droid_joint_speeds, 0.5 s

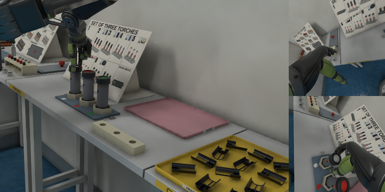R joints 119 41 -128 124 61 -43 69, 446 -110 126, -1 -1 -100, 89 46 -1, 55, tips 15 12 124, 24 82 126, 6 82 125, -10 40 66, -22 39 59. L joints 87 67 -77 140 62 -86 72, 390 216 181, 0 -1 -100, -100 0 0, 96, tips 15 12 123, 21 -106 124, 4 -106 125, -13 -107 122, -28 -104 102. Torso joints 381. Base. Camera -523 -881 422, 85 42 -31, 46 -88 7

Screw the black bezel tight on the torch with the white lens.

[-0.20, 0.17, 0.19, -0.34, 1.32, 0.29, -2.34, 0.42, 0.000, 0.000, 0.000, 0.000, 0.000, 0.000, 0.000, 0.000, 0.000, 0.000, 0.000, 0.000, 0.000, 0.000, 0.000, 0.00, 0.00, 0.00, 0.00, 0.00, 0.00, 0.00, 0.00, 0.000, 0.000, 0.000, 0.000, 0.000, 0.000, 0.000, 0.000, 0.000, 0.000, 0.000, 0.000, 0.000, 0.000, 0.000, -0.001, 0.000, 0.000, 0.000]
